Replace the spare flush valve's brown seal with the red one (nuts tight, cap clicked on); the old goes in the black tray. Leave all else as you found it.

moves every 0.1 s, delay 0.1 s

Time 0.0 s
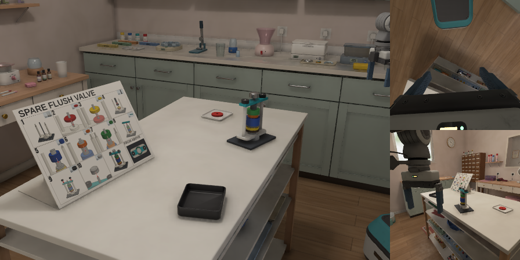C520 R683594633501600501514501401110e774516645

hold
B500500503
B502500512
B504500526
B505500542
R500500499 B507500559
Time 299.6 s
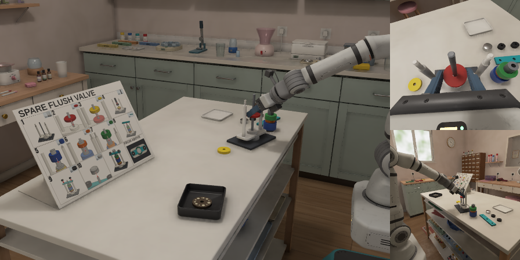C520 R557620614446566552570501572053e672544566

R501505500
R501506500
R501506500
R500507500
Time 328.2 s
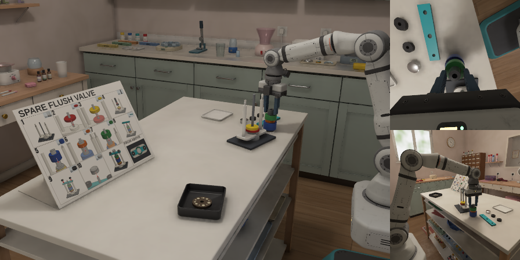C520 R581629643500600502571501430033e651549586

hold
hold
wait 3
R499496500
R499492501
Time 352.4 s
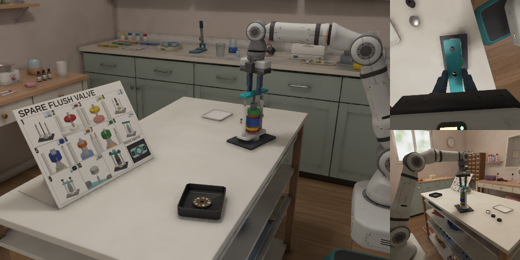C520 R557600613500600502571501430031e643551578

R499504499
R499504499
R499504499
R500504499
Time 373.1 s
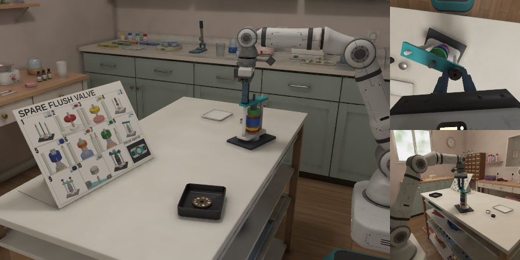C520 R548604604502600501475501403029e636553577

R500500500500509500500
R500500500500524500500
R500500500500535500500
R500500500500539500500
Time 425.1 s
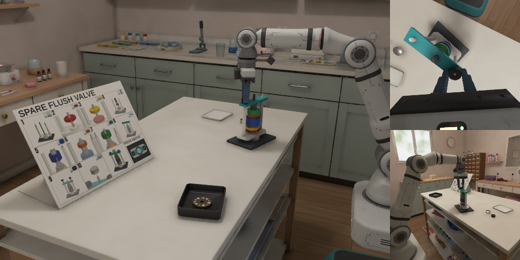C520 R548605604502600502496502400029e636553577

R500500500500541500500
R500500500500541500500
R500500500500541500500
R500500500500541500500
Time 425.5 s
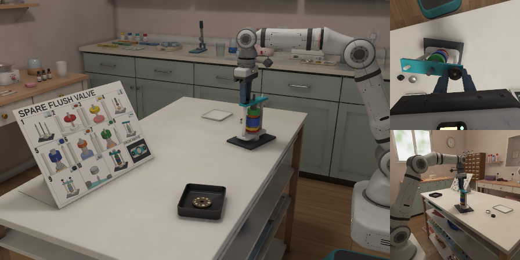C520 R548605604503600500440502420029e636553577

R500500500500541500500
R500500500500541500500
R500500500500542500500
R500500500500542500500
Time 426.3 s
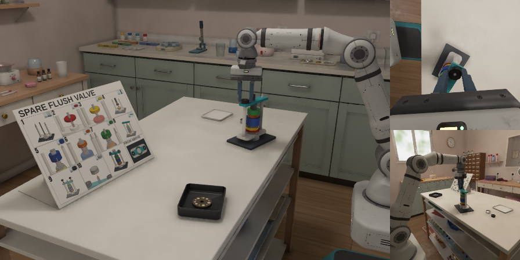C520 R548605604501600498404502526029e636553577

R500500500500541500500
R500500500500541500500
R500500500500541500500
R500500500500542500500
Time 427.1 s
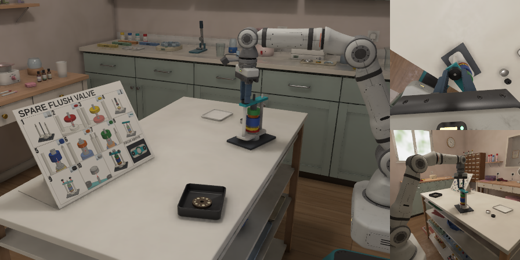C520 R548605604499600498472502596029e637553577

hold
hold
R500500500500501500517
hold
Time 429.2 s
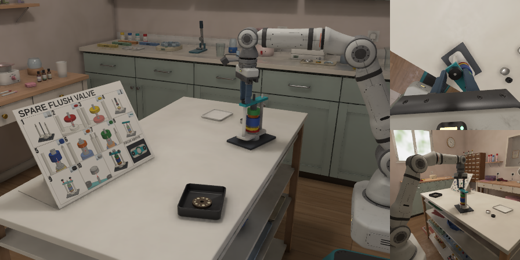C520 R548605604499600498474502597037e637553577

R500500500500500500494
R500500500500500500494
hold
R500500500500500500494
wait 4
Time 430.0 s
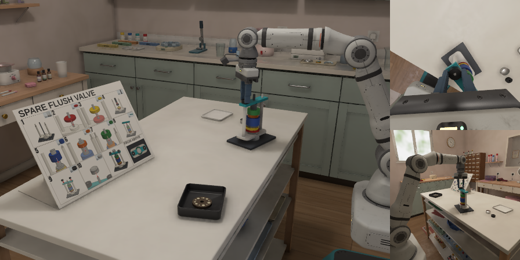C520 R548605604499600498474502597028e637553577

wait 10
R500500500500500500516
hold
hold
hold
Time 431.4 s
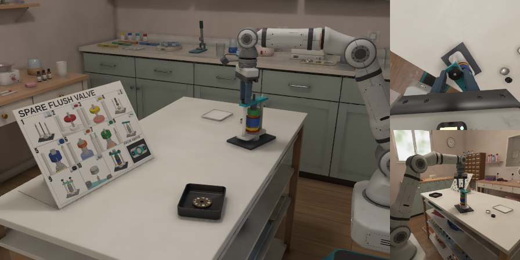C520 R548605604499600498474502597043e637553577

hold
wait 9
R500500500500493500500
R500500500500481500500
R500500500500472500500
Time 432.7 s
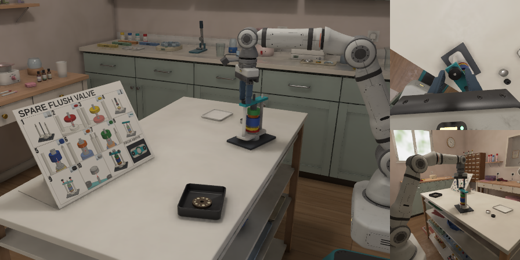C520 R548605604499600498467502594044e637553577

R500499500500468500500
R501499500500468501500
R501500500500468501500
R500500500500468500500
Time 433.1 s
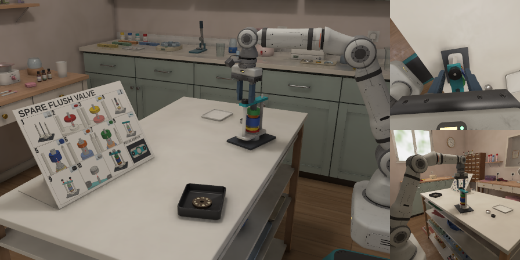C520 R548605604499600498429501570044e637553577

R499500500500468500500
R500500500500468500500
R501499500500468501500
R500500500500468501500
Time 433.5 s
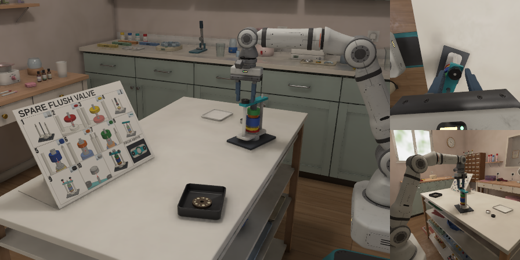C520 R548605604500600498405501531044e637553577

R500500500501468500500
R500500500501468500500
R500500500500468500500
R500500500500469500500
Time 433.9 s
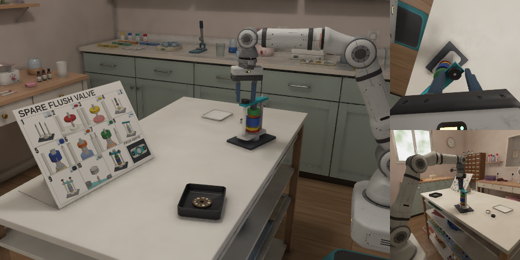C520 R548605604501600499401500484044e637553577

R500500500500469500500
R500499500500468500500
R500499500500468501500
R500500500500468501500
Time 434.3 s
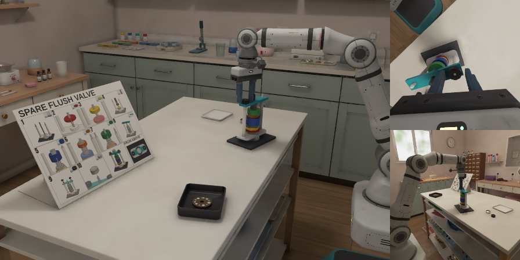C520 R548605604501600499419500442044e637553577

R501500500500468500500
R501500501500468500500
R500500500500468500500
R500499500500468500500
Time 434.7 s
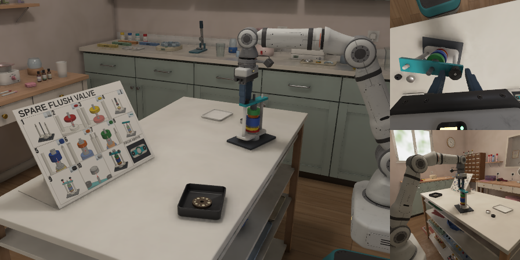C520 R548605604501600499453500412044e637553577

R500500500501468500500
R500500500501469501500
R500499499500469501500
R500500499500468500500
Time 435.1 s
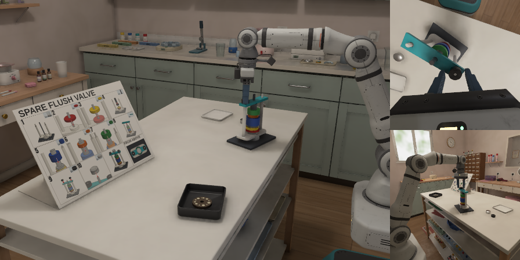C520 R548605604500600500497500400044e637553577

R500500500500475500500
R500500500500487500500
hold
hold
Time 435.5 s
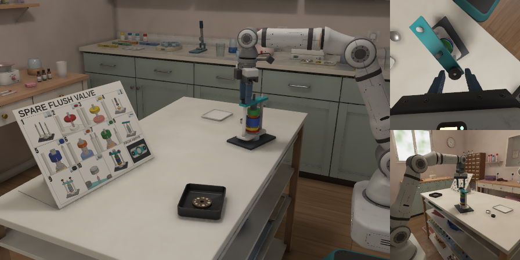C520 R548605604500600500527500404044e637553577

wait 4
R501500500500500500494
hold
hold
R500500500500500500494
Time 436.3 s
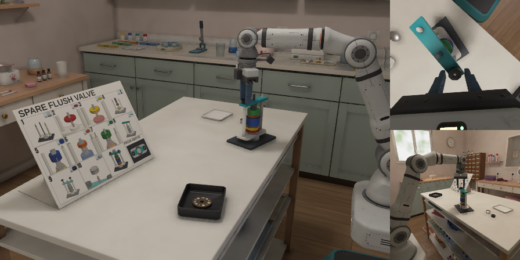C520 R548605604500600500526500404038e637553577

hold
R500499500500500500494
hold
R500499500500500500494
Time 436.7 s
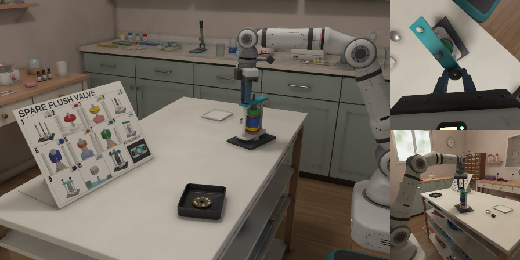C520 R548605604500600500526500404029e637553577

hold
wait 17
R500499500500504500500
R500499500500510500500
R500499500500515500500
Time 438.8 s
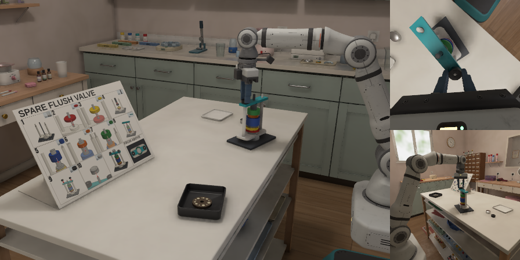C520 R548605604500600500525500403028e637553577

R500499500500515500500
R500500500500511500500
R500500500500508500500
R500500500500506500500
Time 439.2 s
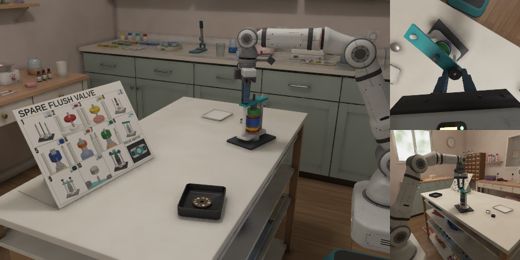C520 R548605604500600500508500400029e637553577

R500500500500506500500
R501500500500506500500
R501500500500506500500
R500500500500506500500
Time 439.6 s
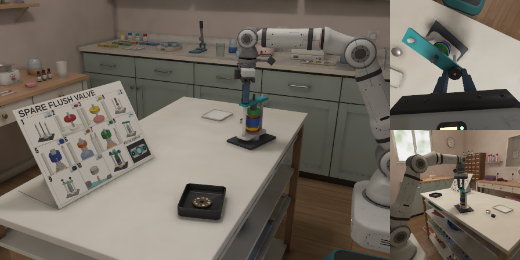C520 R548605604500600500500500400029e637553577

R500500500500506500500
R500500500500509500500
R500500500500512500500
R500500500499515499500
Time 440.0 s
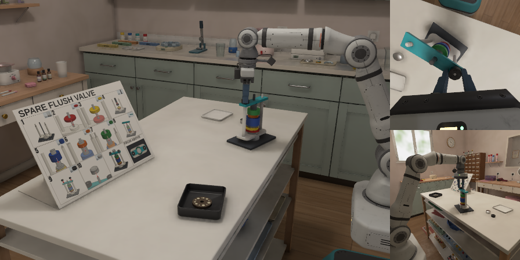C520 R548605604500600500491500400029e637553577

R500500500499516499500
R500500500500517500500
R501500500500517500500
R501499500500515500500
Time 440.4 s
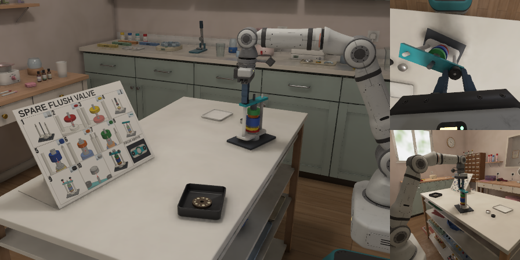C520 R547605604501600500469500405029e637553577

R500499500500511500500
R500499500500507500500
R500499500500506500500
R500499500500506500500
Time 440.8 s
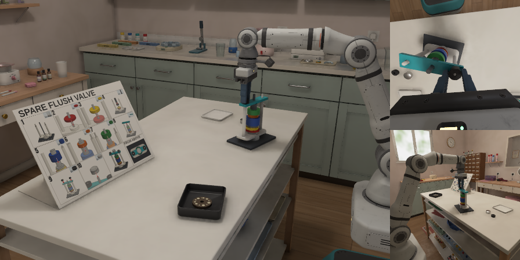C520 R548605604501600500455500411029e637553577

R500499500500506500500
R500499500500506500500
R500499500500506500500
R500499500500506500500
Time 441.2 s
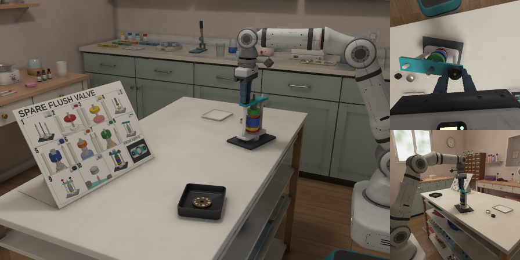C520 R548605604501600500448500414029e637553577

R500499500500508500500
R500499500500513500500
R501499500500516500500
R501500500499513500500
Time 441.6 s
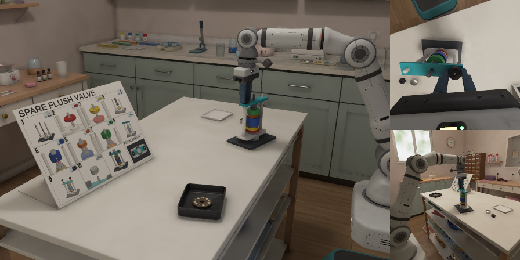C520 R548605604501600500438500421029e637553577

hold
R500500500500502500500
hold
hold
R500500500500509500500
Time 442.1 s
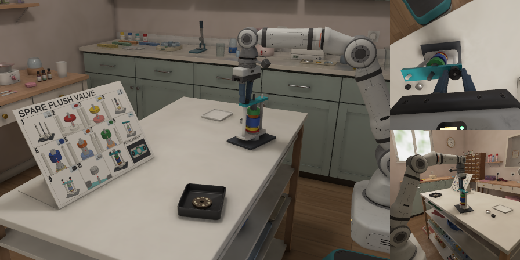C520 R548605604501600499430500429028e637553577

R500500500500524500500
R500500500500536500500
R500500500500539500500
R500500500499539500504
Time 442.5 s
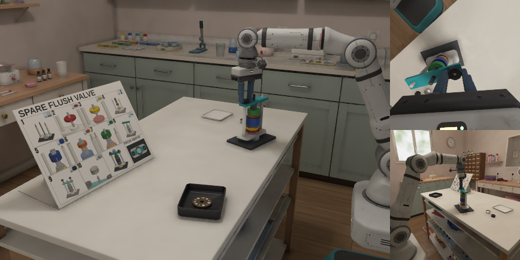C520 R548605604501600499413500451030e637553577

R500500500499539500500
R500500500499539500500
R500500500500540500500
R500500500500540500500
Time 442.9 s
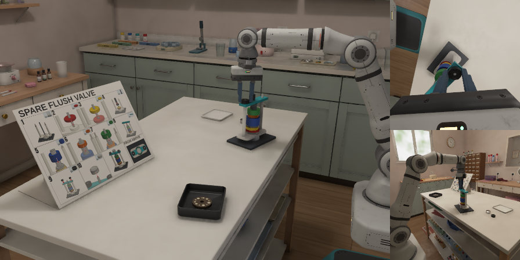C520 R548605605501600498400501504030e637553577

R500500500500539500500
R500499501500539500500
R500499500500539500500
R500499500500539500500
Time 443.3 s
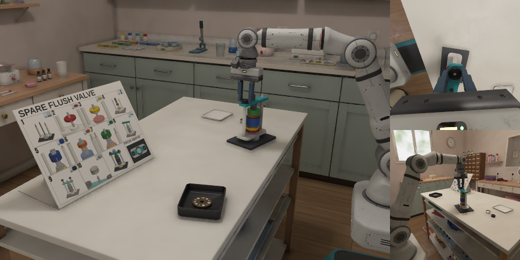C520 R548605605500600498418501557030e637553577

R500500500500539500500
R500500500499539500500
R500500500499531500500
R500500500500516499500
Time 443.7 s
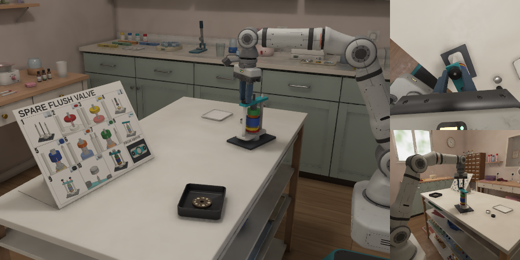C520 R548605604499600498460501592030e637553577

hold
R500500500500501500504
hold
hold
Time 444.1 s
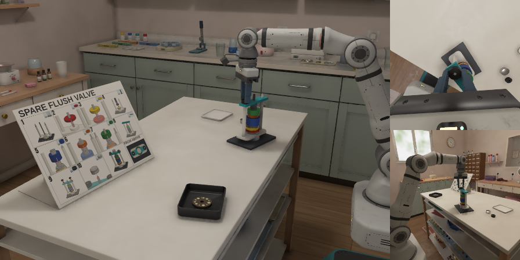C520 R548605604499600498474502596029e637553577

hold
hold
R500500500500500500516
hold
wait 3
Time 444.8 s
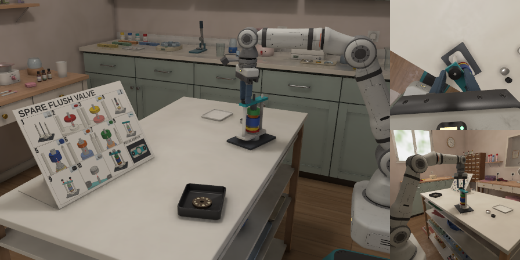C520 R548605604499600498474502596044e637553577

hold
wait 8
R500500500500493500500
R500500500500481500500
R500500500500471500500
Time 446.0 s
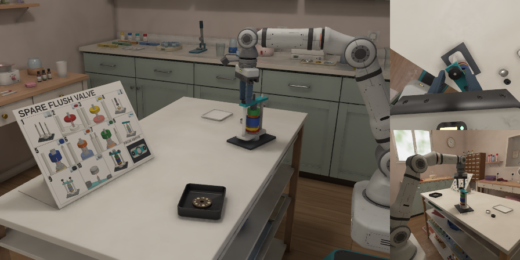C520 R548605604499600498467502594044e637553577

R500499500500468500500
R500499500500468501500
R500500500500468501500
R501500500500468500500
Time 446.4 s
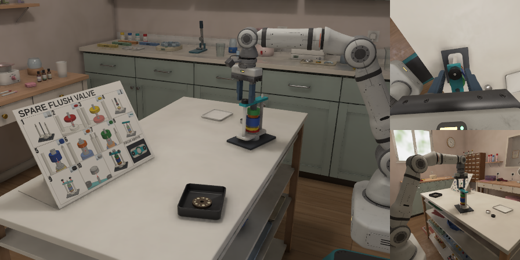C520 R548605604499600498428501570044e637553577

R500500500500468500500
R500500500500468500500
R500499500500469501500
R500500499500469501500
